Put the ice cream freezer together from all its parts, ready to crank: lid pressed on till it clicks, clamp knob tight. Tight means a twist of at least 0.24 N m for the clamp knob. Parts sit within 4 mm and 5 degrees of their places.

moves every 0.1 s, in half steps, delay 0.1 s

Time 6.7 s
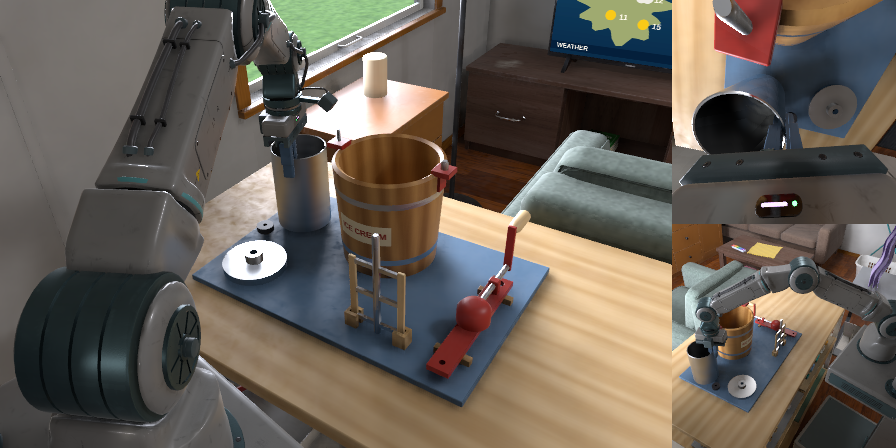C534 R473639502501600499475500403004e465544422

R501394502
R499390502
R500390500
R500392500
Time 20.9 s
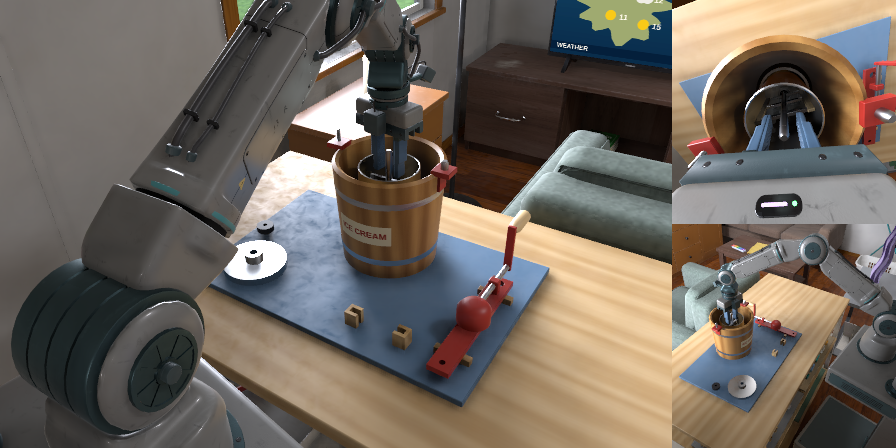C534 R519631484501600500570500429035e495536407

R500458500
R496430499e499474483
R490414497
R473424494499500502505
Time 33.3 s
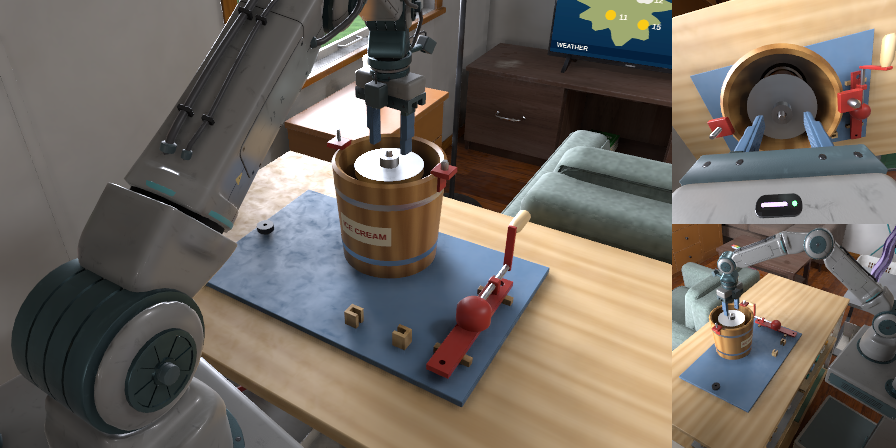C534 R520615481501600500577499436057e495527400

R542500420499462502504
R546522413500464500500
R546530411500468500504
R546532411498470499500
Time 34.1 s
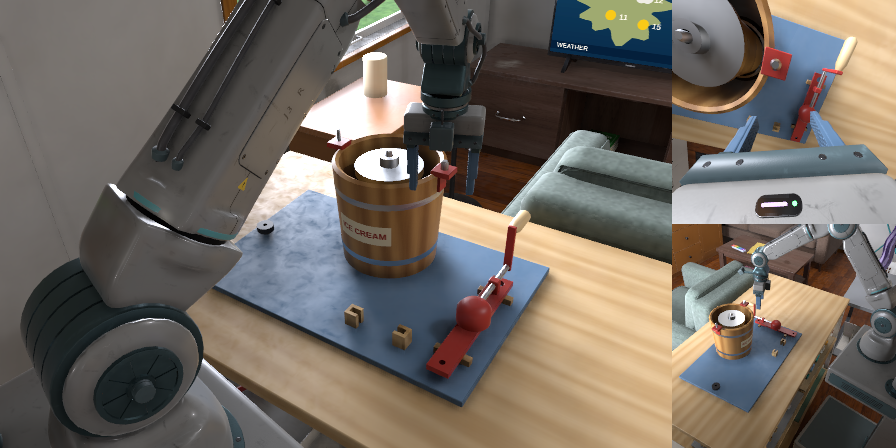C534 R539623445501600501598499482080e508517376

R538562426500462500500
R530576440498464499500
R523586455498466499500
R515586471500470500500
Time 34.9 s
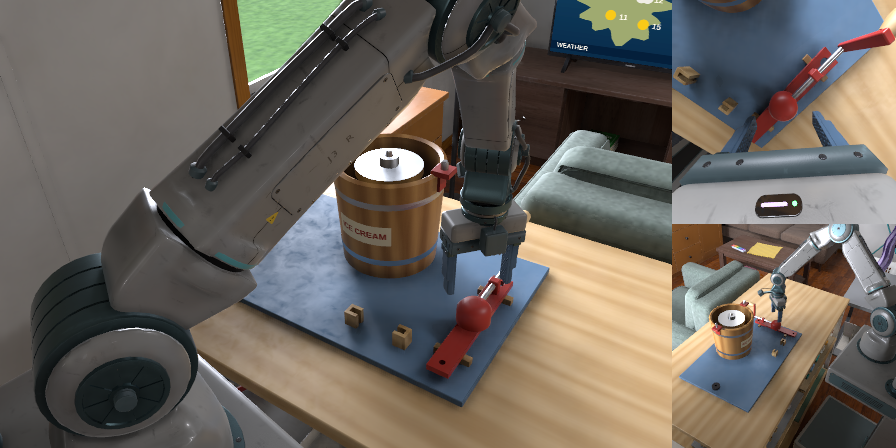C534 R548652427500600500597499524080e521529373

R500506500
hold
hold
R499520498
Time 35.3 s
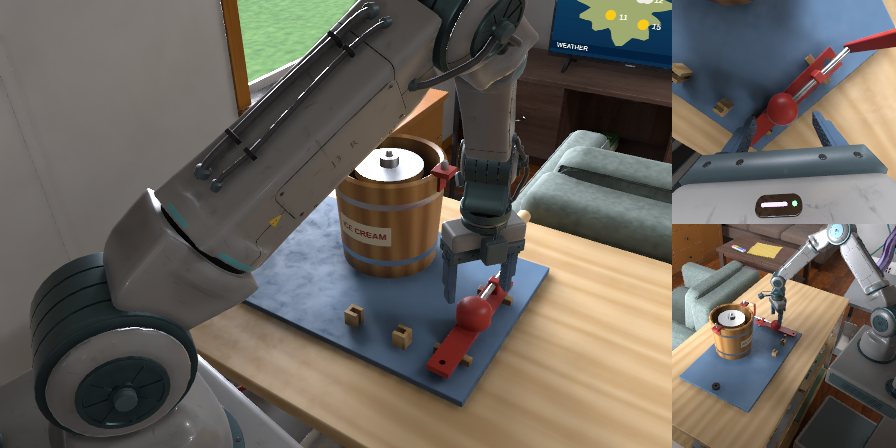C534 R548655427501600500597499526080e522531374

R497540497
R496548499
R498544499
R498536499
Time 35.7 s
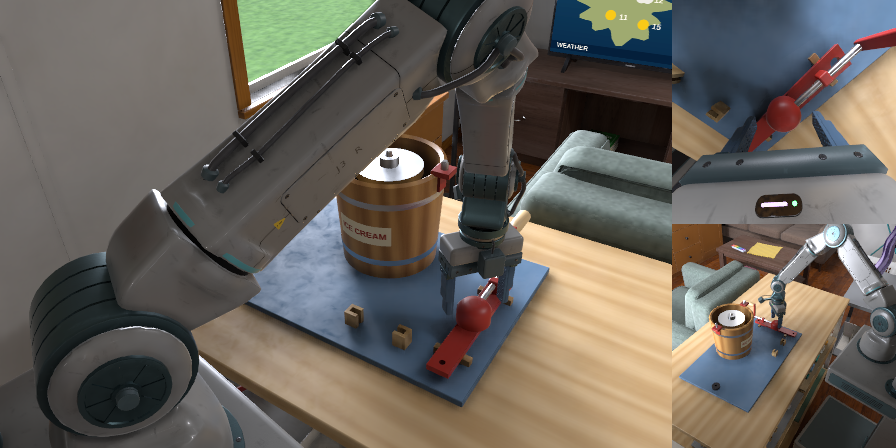C534 R548663427501600500597499526080e524536377

R500526500
R500514500
hold
hold
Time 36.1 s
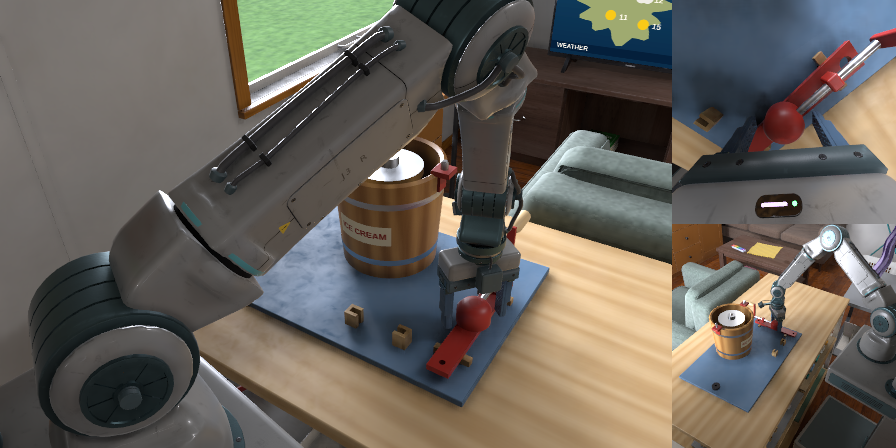C534 R547667427501600500597499526080e525538378

R501500498500500500460
R501500498500500500460
R500500500500500500460
R500500500500500500460
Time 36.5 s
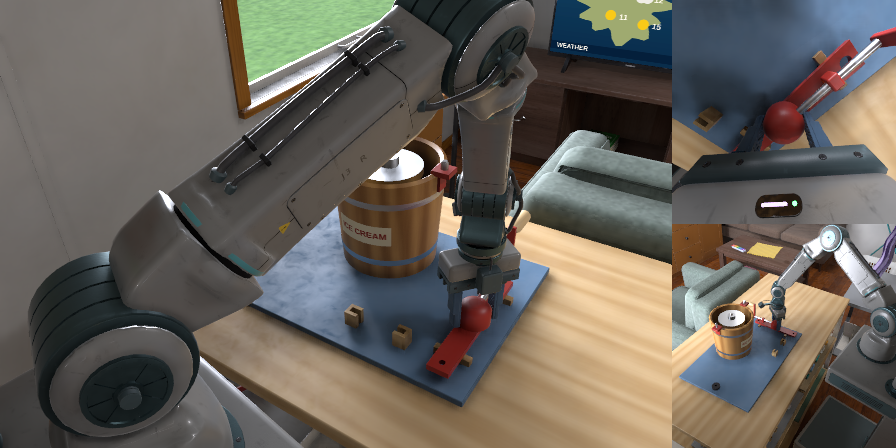C534 R548668427501600500597499526053e525538378

R500500500500500500490
R500500500500500500490
R500500500500500500490
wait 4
R500470500500508500500
R499436502500516500500e486458477
R498406508502528501500
R495392511502538501500
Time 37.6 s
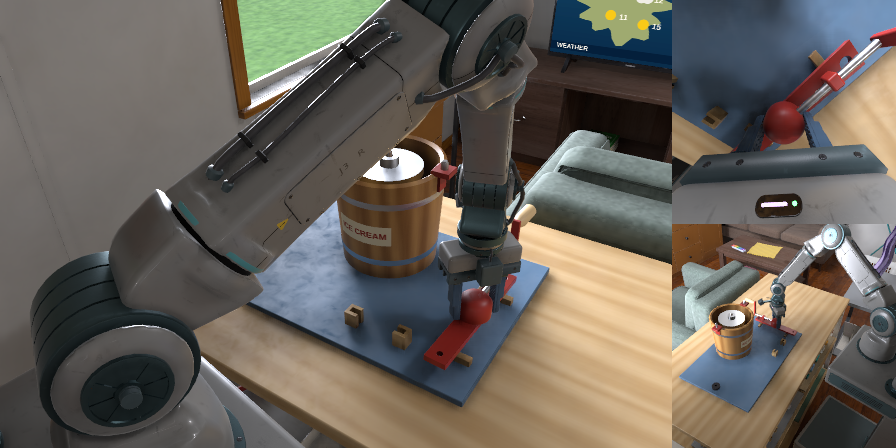C534 R547659427500600500599500517053e522531375

R489390524500542500500
R482394532500544500500
R477402545500546500500
R472408554501546498500
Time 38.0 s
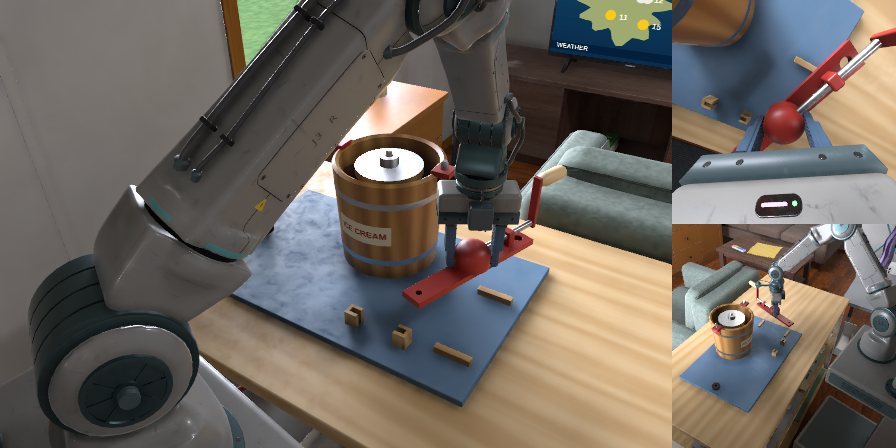C534 R545637432500600500599500484053e512519374

R467418565501546498500
R462426572500546500500
R461434576500544500500
R460440580501540498500
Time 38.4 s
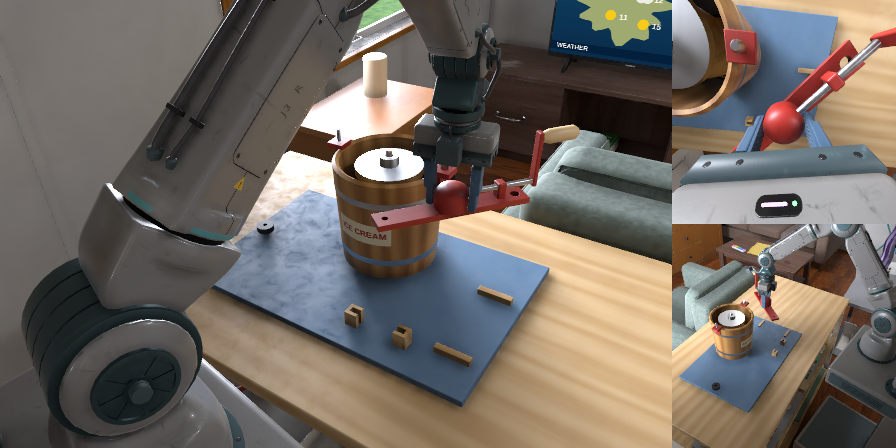C534 R537620447499600500587501451053e502515380

R456444581501540498500
R456446581500540500500
R457444583502540501500
R460446582500540500500
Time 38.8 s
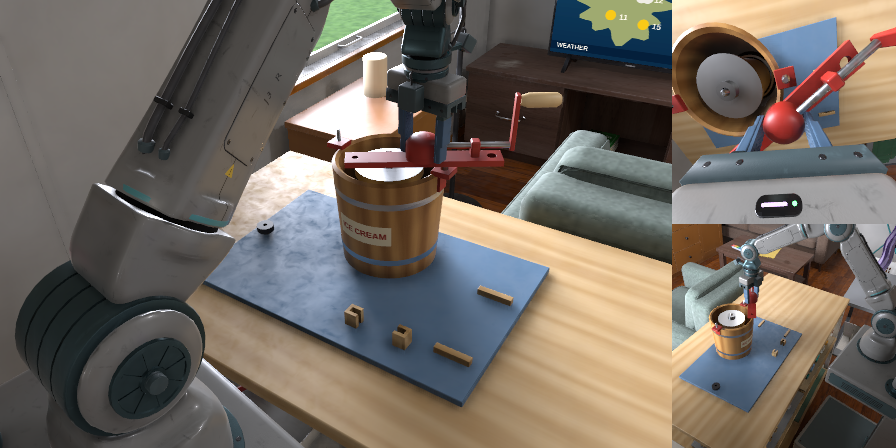C534 R528608465499600500568501427053e495517390

R462458572500542500500
R468476561501544498500
R474508547501540498500
R482536534500534500500
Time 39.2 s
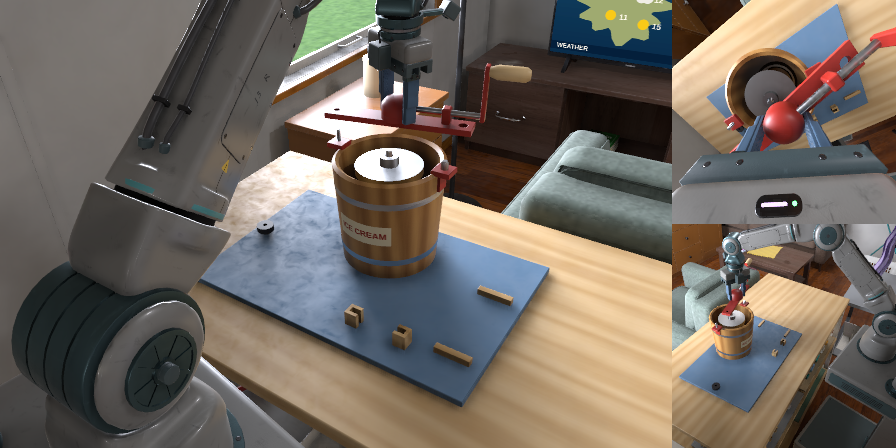C534 R520601480500600501541501409053e490523400

R492546521500524500500
R498536508500514500500e505516510
R499516498501506498500
hold
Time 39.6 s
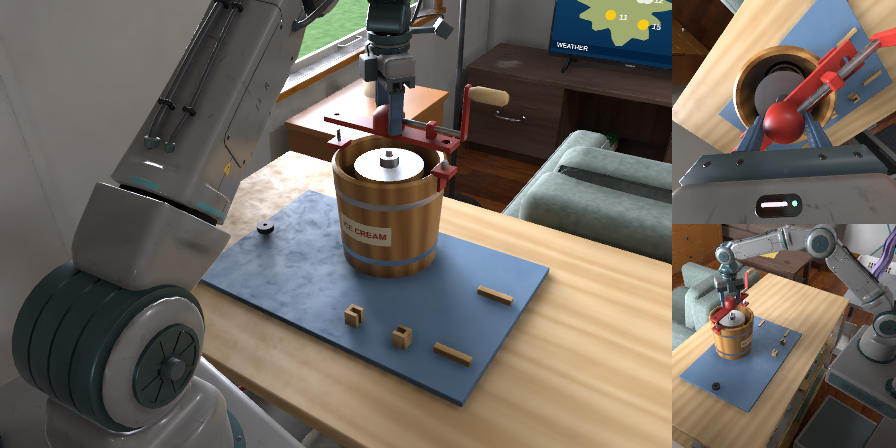C534 R519611484499600501526501403053e490527403

hold
hold
hold
R500496500
R500500500499500498500
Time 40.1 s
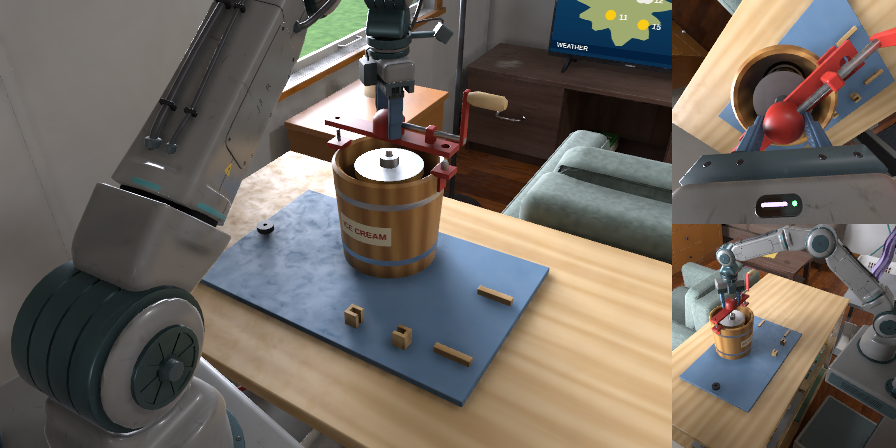C534 R519611483500600501526501403053e490527403

R500510500497500497500
R500516500
R500518500499500498500
R501516498
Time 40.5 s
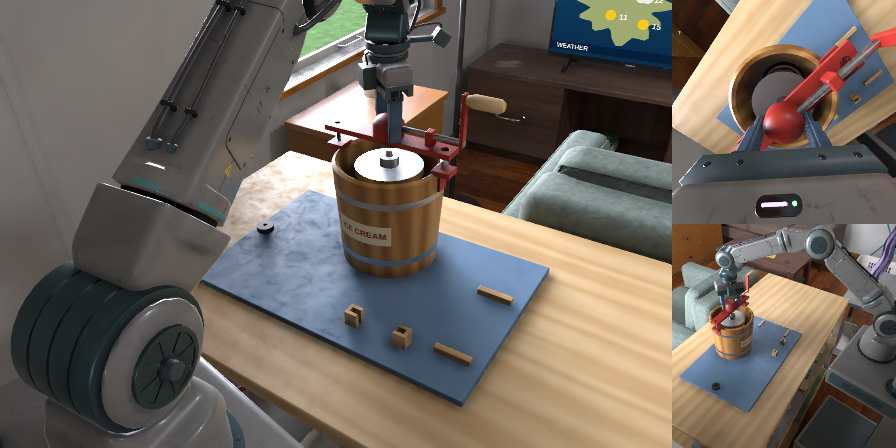C534 R519614484501600500526500403053e490528404

R501516498
R501514498
R501514498
R501510498
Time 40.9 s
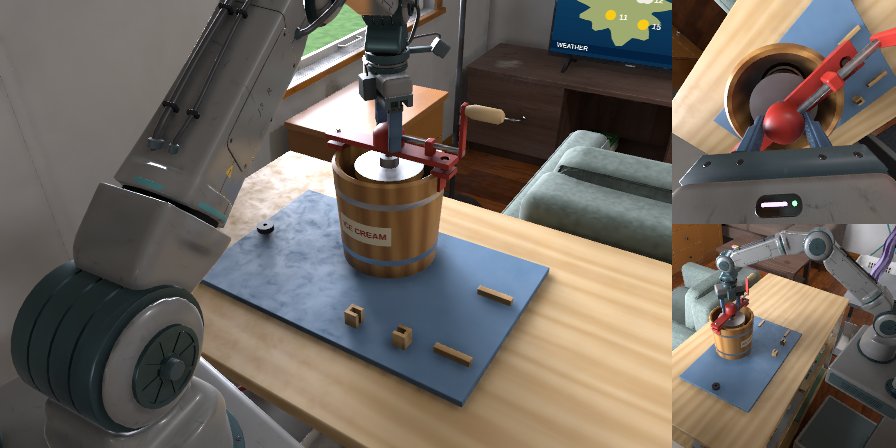C534 R519618484501600500526500403053e490530405

hold
hold
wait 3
R500500500500500500519
hold
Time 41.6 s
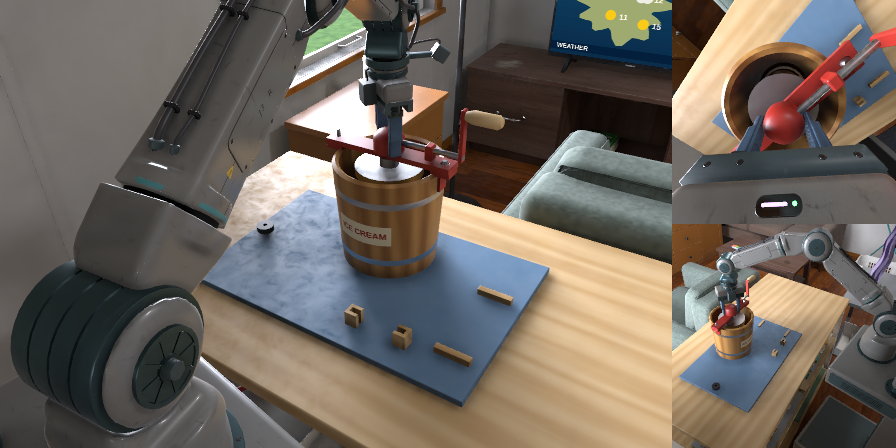C534 R519619484502600500526500403053e490530405

hold
hold
R501484498500498500500
R501456498500496500500
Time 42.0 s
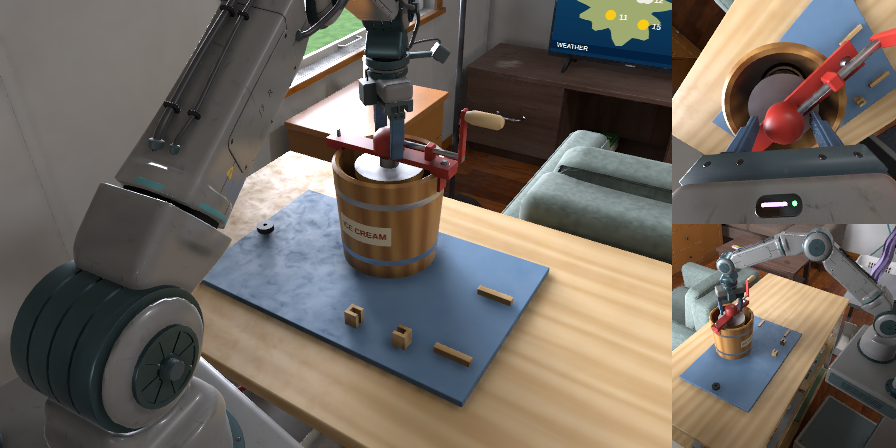C534 R519619484502600500526500403072e490530405

R491432502500486500500
R475424507500474500500
R454444516500462500497
R431486522499454502507
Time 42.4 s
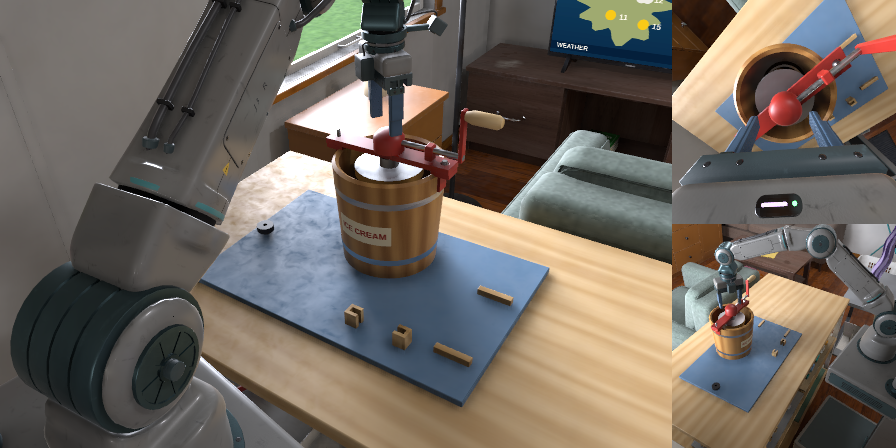C534 R515605485502600501539500408072e487525403

R416520526498452501507
R409542526498458499500
R409550526500464500500
R411554526500468500500
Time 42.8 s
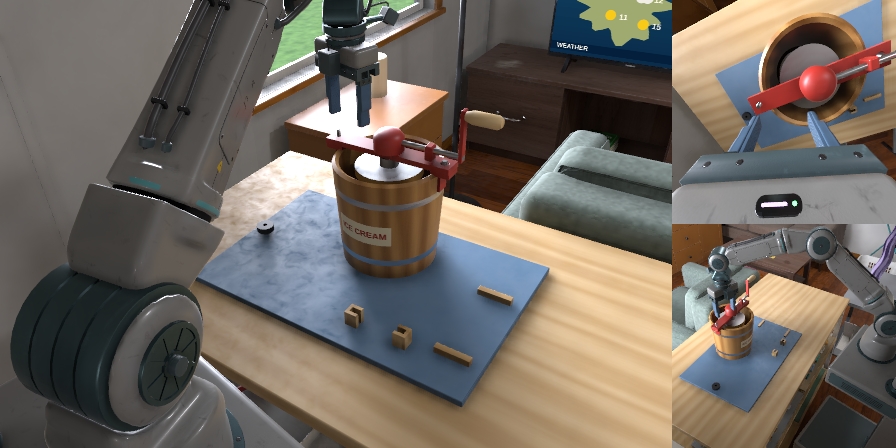C534 R497610490501600500567499426067e481528408

R416552526500468500497
R414554525500466500500
R416556526499466502500
R420562525499464502500
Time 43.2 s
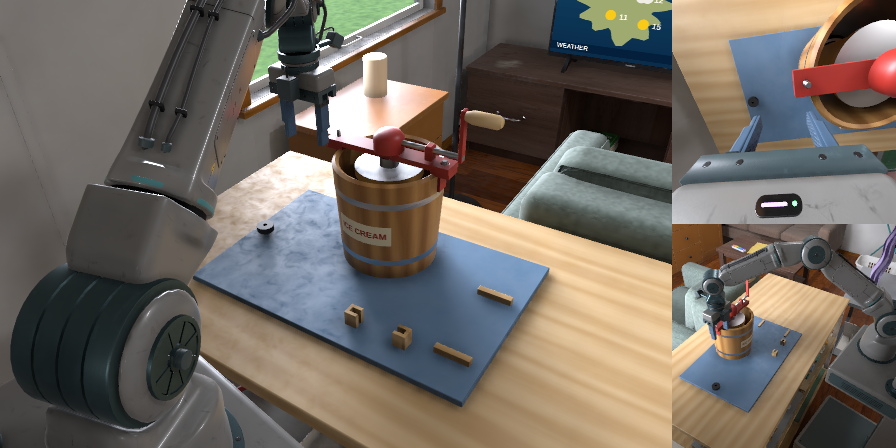C534 R478622496501600499583499445064e475534415

R427572523502462501496e482548532
R434580519502460501500e483552530
R448586514500460500500e482558532
R459594511500464500500
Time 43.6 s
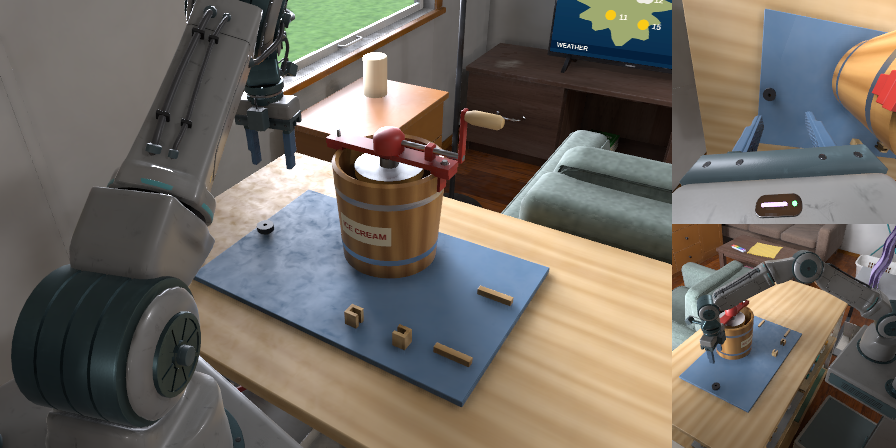C534 R463638501501600500596499471060e470546422

R471596508500468500500
R482588505502470501500
R491572502502476501500
R496550501500486500500
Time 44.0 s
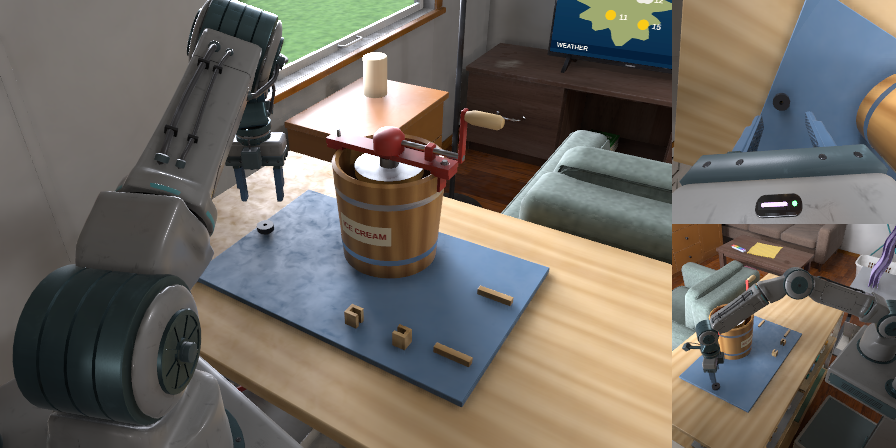C534 R457658502501600500600499495060e469558427

R499530502500492500500
hold
hold
hold
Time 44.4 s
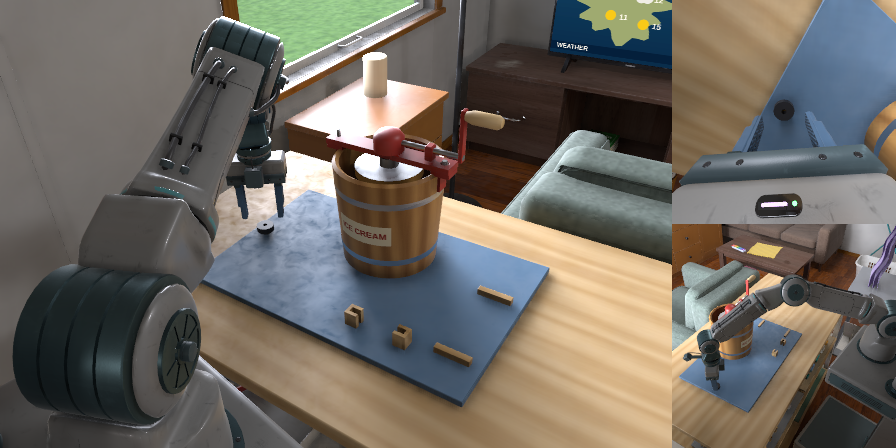C534 R457663503501600500600499500060e469561427

R501500498
R500512500
R501534502
R501546502502500501500
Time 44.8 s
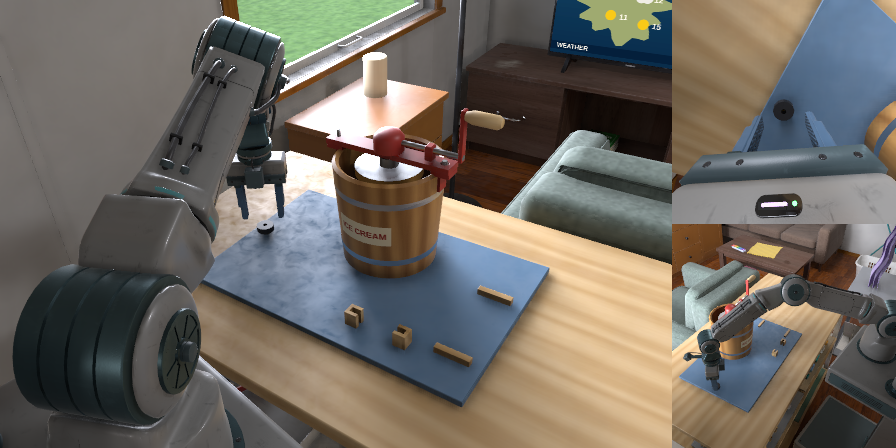C534 R457665503501600500600499500060e468564428

R501540502
R500526500
hold
hold
